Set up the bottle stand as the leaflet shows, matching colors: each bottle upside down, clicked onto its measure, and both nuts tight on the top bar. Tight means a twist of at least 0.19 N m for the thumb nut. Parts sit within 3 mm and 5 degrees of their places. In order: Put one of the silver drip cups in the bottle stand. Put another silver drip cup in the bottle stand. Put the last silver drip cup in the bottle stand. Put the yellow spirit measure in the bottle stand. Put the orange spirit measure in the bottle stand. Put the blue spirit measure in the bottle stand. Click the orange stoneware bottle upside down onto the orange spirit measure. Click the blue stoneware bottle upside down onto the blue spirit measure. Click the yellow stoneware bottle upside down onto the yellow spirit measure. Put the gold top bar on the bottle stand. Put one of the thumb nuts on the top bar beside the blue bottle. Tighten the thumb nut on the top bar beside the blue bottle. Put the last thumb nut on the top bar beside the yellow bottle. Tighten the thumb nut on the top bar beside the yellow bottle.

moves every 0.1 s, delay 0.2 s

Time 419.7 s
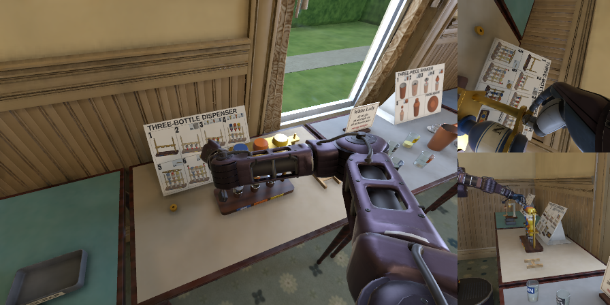C543 R493613364539558572413498549003t517530603i515553603m505538552r492536547l482535543e562575322 E477543

Rt501532481i504470483m500499501r500500501
Rt498516493i501484494m500499504r500500503l500500501
Rt496494501i499503501m500499507r500498507l500499504
Rt496485502i498511502m500501506r500499504l500498504
Rt495484502i498512502m500500505
R503501505t495486501i498510501m500499504r500500502l500500502
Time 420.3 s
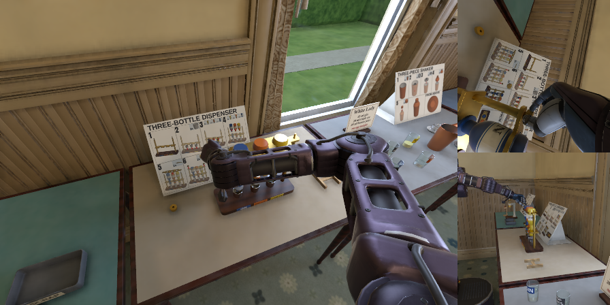C543 R493613364539558571413498550004t517529603i514553604m505537556r492535550l482535544e562575322 E477543

Rt498495500i499503500m500499503l500500501
Rt500501500i500499500l500500501
Rr500500502l501499502
hold
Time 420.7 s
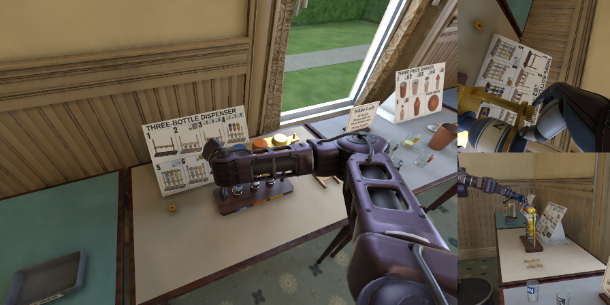C543 R494614365540558571414498551026t512512605i512566606m505536562r492534554l482534548e562575320 E477543

hold
Rl500500501
hold
R499499498501497500500
R500500498501491500500e512494496
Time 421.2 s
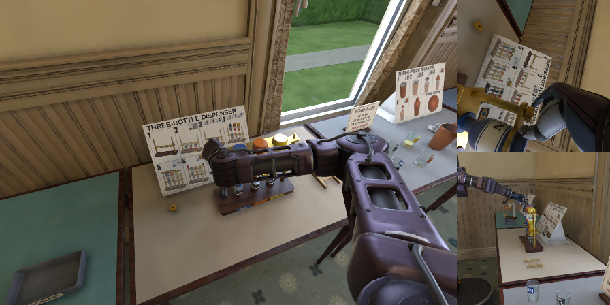C543 R494613365540558571414498551023t512515605i512564606m505536563r492534556l482533550e562575320 E477543

R502500498500485500500
R502499498500481500500
R502500498500480500500
R502500499500480500500
